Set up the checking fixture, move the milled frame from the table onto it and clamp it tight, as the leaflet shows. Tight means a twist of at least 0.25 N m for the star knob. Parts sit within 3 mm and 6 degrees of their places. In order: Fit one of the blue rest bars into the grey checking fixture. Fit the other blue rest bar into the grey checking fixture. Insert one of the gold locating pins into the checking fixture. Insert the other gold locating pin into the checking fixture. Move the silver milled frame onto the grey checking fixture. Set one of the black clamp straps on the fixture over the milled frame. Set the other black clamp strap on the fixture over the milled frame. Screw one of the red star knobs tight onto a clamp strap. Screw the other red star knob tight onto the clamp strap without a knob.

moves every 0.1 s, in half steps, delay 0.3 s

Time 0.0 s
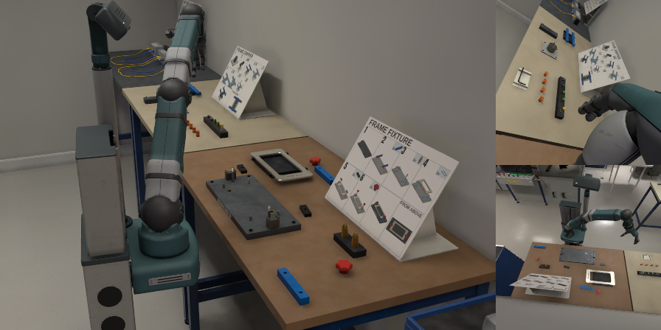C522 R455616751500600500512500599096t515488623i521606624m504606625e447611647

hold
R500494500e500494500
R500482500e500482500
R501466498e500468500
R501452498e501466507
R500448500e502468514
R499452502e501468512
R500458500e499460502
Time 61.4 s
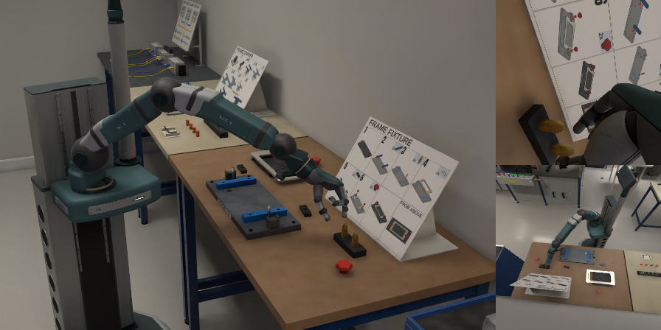C522 R564682599522581446593500538021t516522624i515572625m506544574e447608637

hold
hold
R501502498
hold
hold
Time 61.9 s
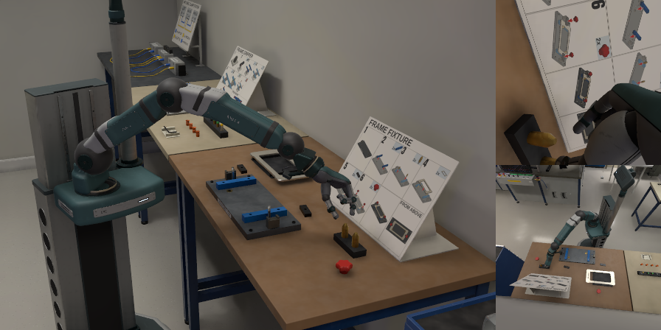C522 R565682599522581446592500538021t516522624i515572625m506544574e448608636

hold
hold
R501506498500500500500t500501500i500499500
R502514496t500508499i501491499m500500498
R504526493t500503500i501496500m501500500
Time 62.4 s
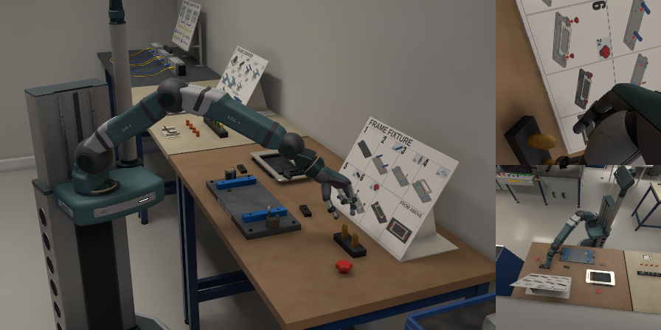C522 R565682600523581446592500539021t516522624i515572625m506544574e448608636

R504534493t500511498i501488497m500500498
R502534496t499497501i499504501m500500501
R501528498i499505501
R500520500
R500512500
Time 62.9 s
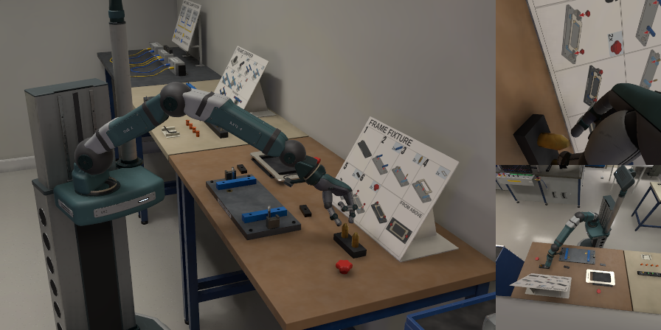C522 R566689599522581446592500538009t516529623i516563624m506544573e450611635

hold
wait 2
Rt501506500i500495500
hold
Ri500495500
Rt500505500i500495500
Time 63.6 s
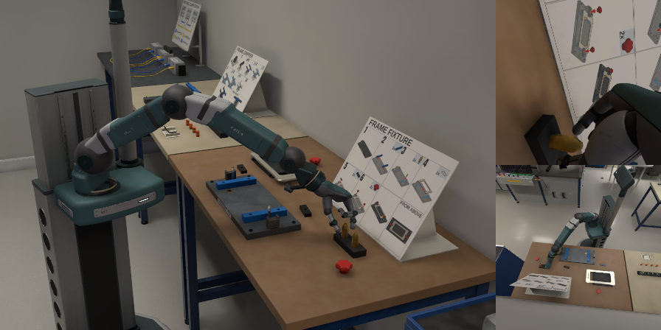C522 R566692599522581446592500538018t515523624i515570625m506544574e451613635

Ri500495500
Rt499504500i500494500
Rt500499500i500496500
Rt500506498i501493498
Rt501514495i502487495m500500497
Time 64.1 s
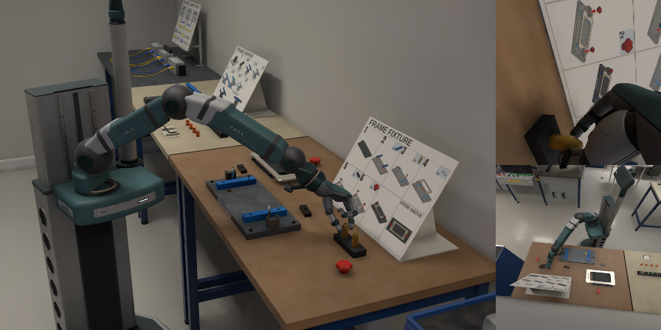C522 R566692598522581446592500538007t515531625i515563626m506544574e451613635

Rt502520493i503483493
R500496500m500500497
R500490500t502518494m500500497
R498480499t501512497i502488496m500500497
R498468499t500508498i501493498m500500497
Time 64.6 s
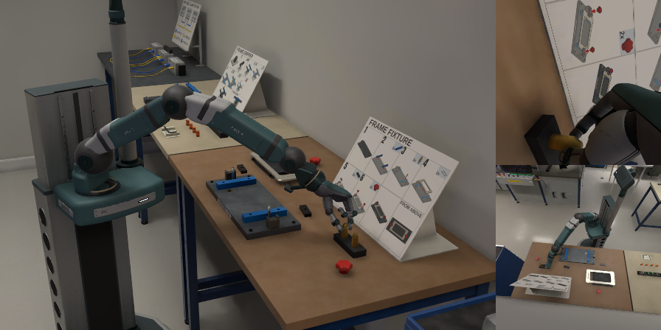C522 R566692599522581446592500538004t515533624i516560625m506544571e451613635

R494458504m500500497
R487452513t501510497i502491497m500500497
R473454527500498500500t501512496i502489496m500500497
R458460539500496500500t501514496i502487496m500500497
R442468554500494500500t501515496i502485495
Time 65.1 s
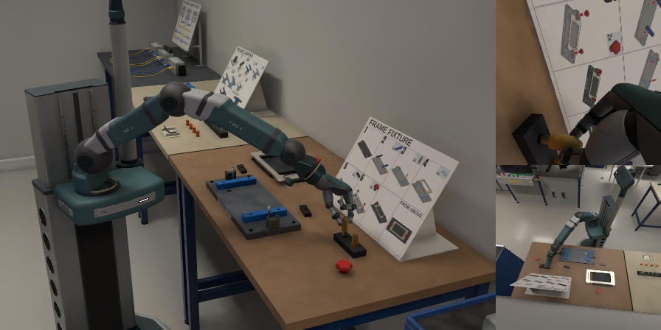C522 R565683600523581446592500539005t515532624i516561625m507544567e448608636

R432476564500492500500t502517495i503483494m500501498
R425484570500492500500t502517494i503482493
R424492571501492503500
R423496573501490503500t502517494
R422498575499490502500
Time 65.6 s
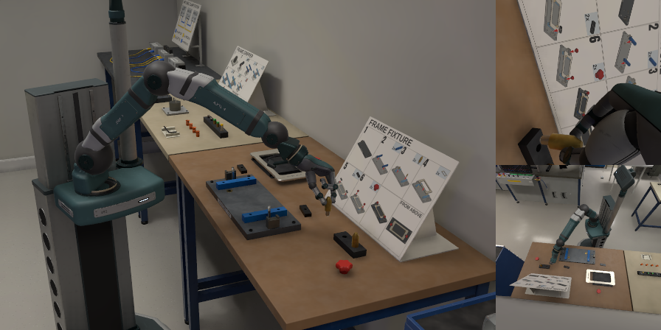C522 R551676613526580447590499543005t515533624i516561625m507545563e433592643

R421500572500488500500
R423500573501488503500
R422502575501488503500
R423504573502486501500
R425506574502486501500
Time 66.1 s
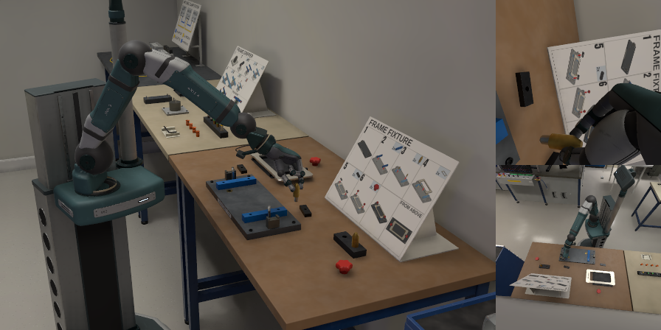C522 R528675634532580450585500553005t516533624i516560625m507545563e416581650

R424510576501484503500
R429514570499484502500
R438518561500486500500
R452516547502490501500
R468510533501492503500
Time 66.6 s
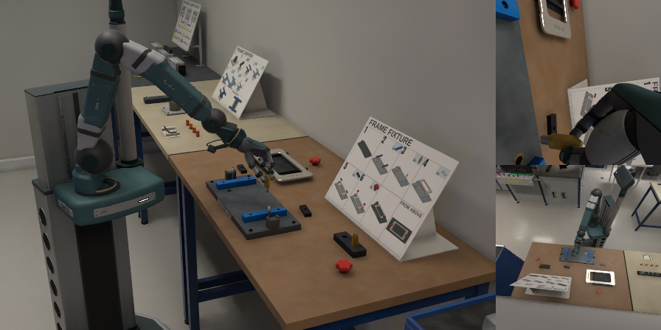C522 R508677653538580454577500564005t516533624i516560625m507545563e400576654

R483506521
hold
hold
hold
hold
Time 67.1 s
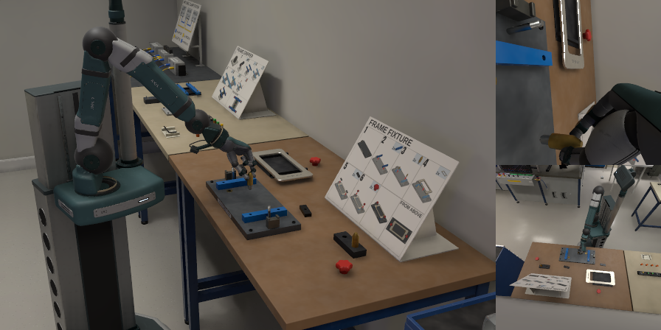C522 R500679661541581457572500569005t516533624i516560625m507545563e395575655

B496500499
B484500495
B468500494
B456500497
B452499497
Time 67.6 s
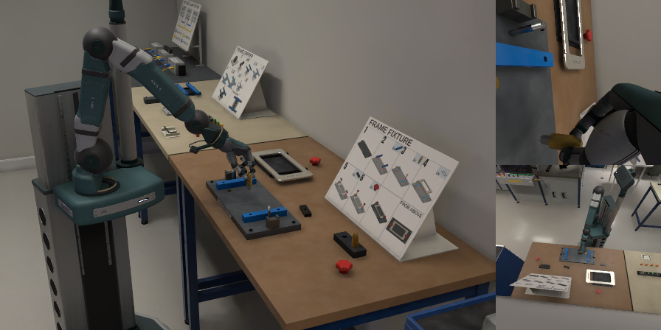C522 R498680660539581456574500567005t516533624i516560625m507545563e394575657

B456499497
B465499497
B480499500
hold
hold
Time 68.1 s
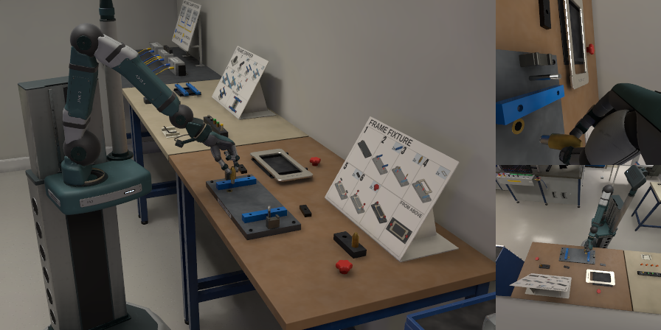C522 R485679675538581455576500565005t516533624i516560625m507545563e380575675

hold
hold
hold
hold
hold
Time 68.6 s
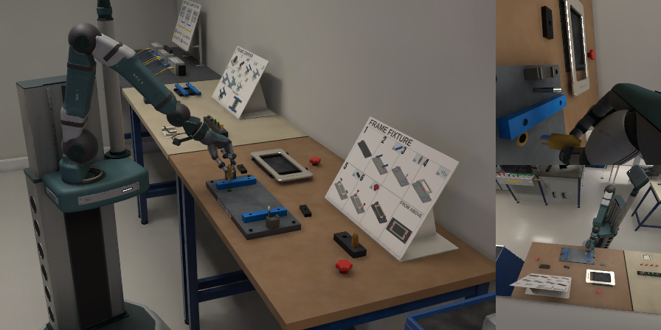C522 R484679677538581455576500565005t516533624i516560625m507545563e379575676

hold
R500506500 B500500500
R499512497501502498500
R497522496504504497500
R497528496
